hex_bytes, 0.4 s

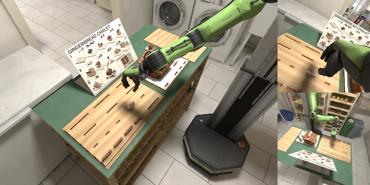R -45 648 547, -9 99 -13, -79 0 61, 29, tips 15 25 124, 24 68 125, 6 69 125, -10 40 66. Base. Camera 836, -1 78 62, 100 1 0

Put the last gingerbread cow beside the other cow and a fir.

7C08049E2800800800B21800800800800800800800800800800800800800800800
